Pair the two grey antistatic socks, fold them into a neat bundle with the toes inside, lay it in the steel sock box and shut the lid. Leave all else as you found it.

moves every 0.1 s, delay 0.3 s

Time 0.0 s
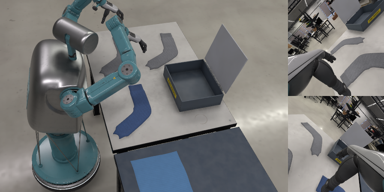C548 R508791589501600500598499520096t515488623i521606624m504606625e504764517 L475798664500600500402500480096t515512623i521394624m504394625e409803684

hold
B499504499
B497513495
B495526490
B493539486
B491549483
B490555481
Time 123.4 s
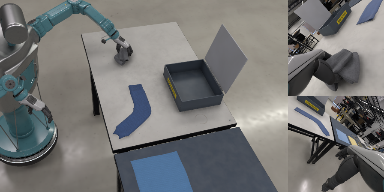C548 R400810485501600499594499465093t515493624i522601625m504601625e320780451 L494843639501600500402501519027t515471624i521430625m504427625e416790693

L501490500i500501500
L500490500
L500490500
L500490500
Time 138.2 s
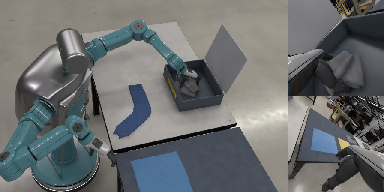C548 R478809430501600499592499460093t515493624i522601625m504601625e395777401 L593842576502600501403502477087t515504625i521402626m504402626e515779619

hold
Lt500501500
Lt500503499i500494498m500497499
Lm500496500
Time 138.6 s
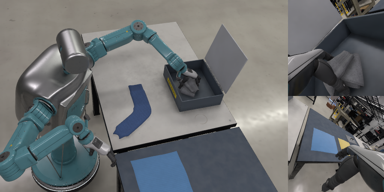C548 R478809430501600499592499460093t515493624i522601625m504601625e395777401 L593842576502600501403502477096t515509624i521399626m504398626e515779619

hold
hold
hold
hold
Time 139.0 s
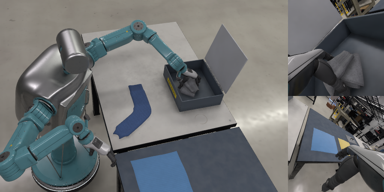C548 R478809430501600499592499460093t515493624i522601625m504601625e395777401 L593842576502600501403502477096t515511623i521398625m504394625e515779619

hold
hold
hold
hold
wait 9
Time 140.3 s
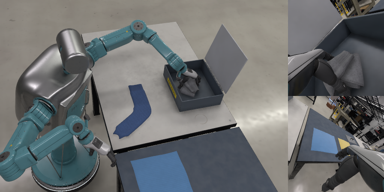C548 R478809430501600499592499460093t515493624i522601625m504601625e395777401 L593842576502600501403502477096t515512623i521396625m504393626e515779619

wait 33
L499497500
L499494500
L500492500
L500491501
L500489500
L500488500
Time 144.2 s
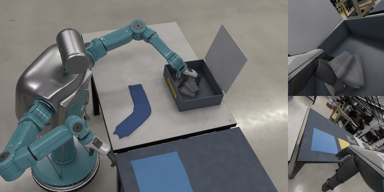C548 R478809430501600499592499460093t515493624i522601625m504601625e395777401 L593840576502600501403502477096t515512623i521396625m504393626e514779619

L500488499
L500488500
L500486500
L500484500
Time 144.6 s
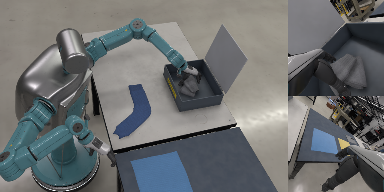C548 R478809430501600499592499460093t515493624i522601625m504601625e395777401 L593836576502600501403502477096t515512623i521396625m504393626e514777619

L499484499
L499483499t500499501i500499500m500502500
L500482500497498498500
L501482503494497497500t500498501i500501500m500503500
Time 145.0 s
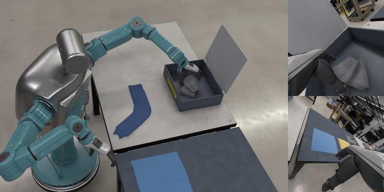C548 R478809430501600499592499460093t515493624i522601625m504601625e395777401 L593830576502600501403502477096t515512623i521396625m504393626e513775619

L500482507492496496500t500496501i500502501m501500500
L500481510491495495500t500497501i500503501m500502500
L499479513491495495500t500496501i500503501m501500500
L499480515492496495500t500493502i500505501m500502500
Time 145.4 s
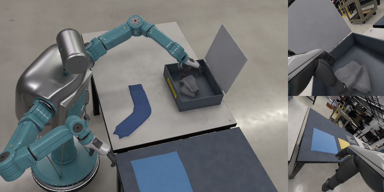C548 R478810430501600499592499460093t515493624i522601625m504601625e395777401 L593822576505600495403504474096t515511624i521397625m504396625e512773621

L499488511495497497500t500501500i500499500m500499500
L500496504498499499500t500497500i500501500m500502500
Lt500504499i500498499m500502500
hold
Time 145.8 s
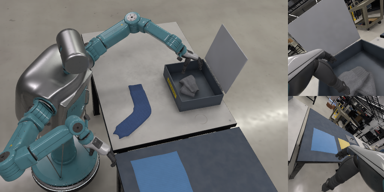C548 R478809430501600499592499460093t515493624i522601625m504601625e395777401 L593814581513598484406508467091t515505625i521401626m504396625e507773628

hold
L500492508496498498500t500499500i500501500
L500483515492496496500t500493501i500504501m500502500
L500478519490495494500t500498500i500503500
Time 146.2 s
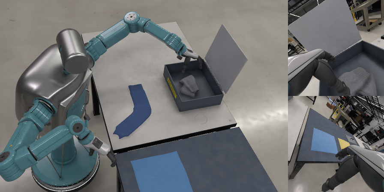C548 R478809430501600499592499460093t515493624i522601625m504601625e395777401 L593814582514598483406508467094t515508624i521400625m504398625e506773629

L501479519489494494500t500496500i500505500m500505500
L501480522488493493500m500505500
L502480527487493493500t500497500i500504500m500505500
L503479531486493493500t500497500i500503500m500505500
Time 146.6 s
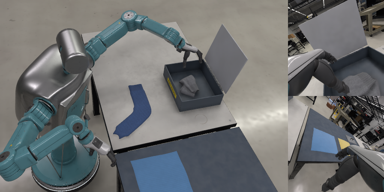C548 R478809430501600499592499460093t515493624i522601625m504601625e395777401 L593807587521594474408509461088t515504625i521403626m504400625e503775634

L505479533486493493500t500497500i500504500m500505500
L506480534487493492500t500497500i500504500m500505500
L508480534487493492500t500497500i500504500m500505500
L509482533487493493500i500504500m500505500
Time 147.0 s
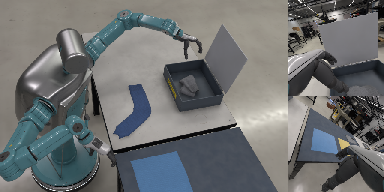C548 R478809430501600499592499460093t515493624i522601625m504601625e395777401 L594798598534585459414510450079t515500625i521407626m504406625e497779641

L511483531487494493500t500497500i500504500m500505500
L511484528487494493500i500504500m500504500
L510486523488494493500t500498500
L506492514493495495500t500497500
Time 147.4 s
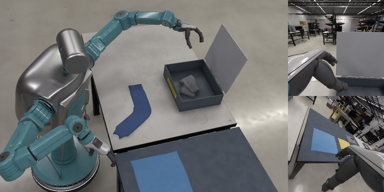C548 R478809430501600499592499460093t515493624i522601625m504601625e395777401 L598789612547571448421508440070t515497625i521412625m504412625e492783646

L502497505
hold
Lt500497500
Lt500496500i500504500m500502500
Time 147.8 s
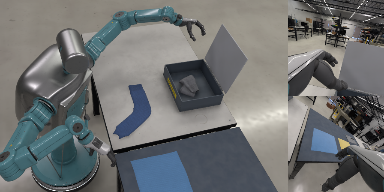C548 R478809430501600499592499460093t515493624i522601625m504601625e395777401 L602784620556560443426506433064t515494625i521415625m504415625e490784647

L502499501499500500500t500500499i500501500m500501500
L504498502498499499500t500499500i500501500m500501500
L506496503497498498500t500494500i500504500m500503500
L507494505496498498500t500498500i500499500m500501500
L508493506495498498500i500501500
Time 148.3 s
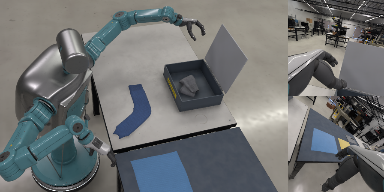C548 R478809430501600499592499460093t515493624i522601625m504601625e395777401 L602784620556559443426506433059t515491625i521418626m504416625e491784647

L509492507495497497500t500501500i500498500
L511492506494497496500t500499500i500501500m500501500
L511492506494497496500t500499500
L512492507493496497500
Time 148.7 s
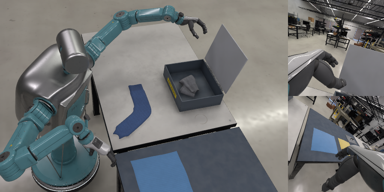C548 R478809430501600499592499460093t515493624i522601625m504601625e395777401 L605781622559555441428504431056t515488625i521418626m504418626e492783646

L512492507493496496500t500494500i500504500m500502500e507499495
L514492506493496496500t500498500i500501500m500501500e508499493
L515492506494497497500t500494499i500504499m500503499
L517491506495497497500t499500500i501500500m500501500
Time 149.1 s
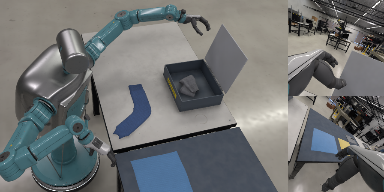C548 R478809430501600499592499460093t515493624i522601625m504601625e395777401 L610778624565546439431501427055t515488625i521419626m504418626e494782644

L519491507496497497500t500501500i501500500
L520492506495497497500t500501500i500499500m500501500
L519493505495497497500
L516494504495497497500t500498500i499502500
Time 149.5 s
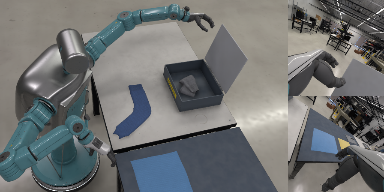C548 R478810430501600499592499460093t515493624i522601625m504601625e395777401 L616774627569538439434498424047t515483624i521422625m504421625e498780640

L512496503495497497500t500499500i500501500
L509498501496498498500
L507499497
L506500492t500501500
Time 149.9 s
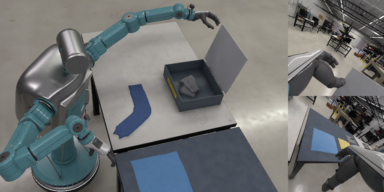C548 R478809430501600499592499460093t515493624i522601625m504601625e395777401 L624771629573530439437495422048t515484624i521422625m504421625e504777633

L505500487
L505500486
L504499485
L504499486
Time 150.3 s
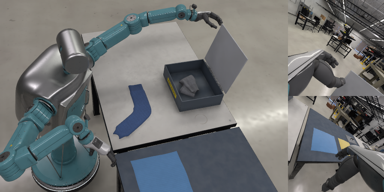C548 R478809430501600499592499460093t515493624i522601625m504601625e395777401 L627770628575527439438493422047t515484624i521422625m504421625e507777630

L503500489
L503501491
L503500492
L502500493
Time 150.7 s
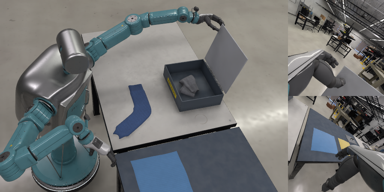C548 R478810430501600499592499460093t515493624i522601625m504601625e395777401 L629770622575527439438493422048t515484624i521422625m504421625e508776627

L502500494
L502500495
L502500495
L501500496
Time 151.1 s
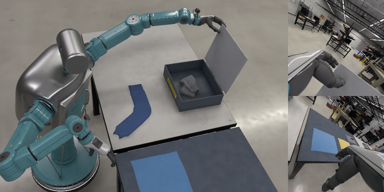C548 R478810430501600499592499460093t515493624i522601625m504601625e395777401 L630770618575527439438493421048t515484624i521422625m504421625e509775626

hold
hold
hold
Lt500496500i500504500m500505500
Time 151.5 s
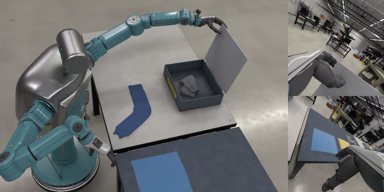C548 R478810430501600499592499460093t515493624i522601625m504601625e395777401 L631770616575527439438493421048t515484624i521422625m504421625e510775625

Li500502500m500501500
L500500499t500498500m500501500
Lt500495500i500504500m500505500
L500499498m500510500
Lt500494500i500509500m500512500
L499499498t500490500i500511500m500510500
